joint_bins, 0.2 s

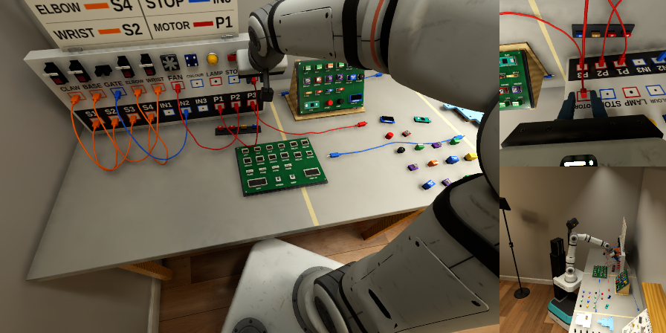R joints -42 2 110 -13 31 20, 482 347 166, 53 32 -79, -52 86 0, 28. Torso joints 278. Base. Head 21 56. Camera -10 176 498, 52 20 -83, 36 -93 0

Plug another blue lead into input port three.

141 112 136 143 134 105 65 128 128 128 128 128 128
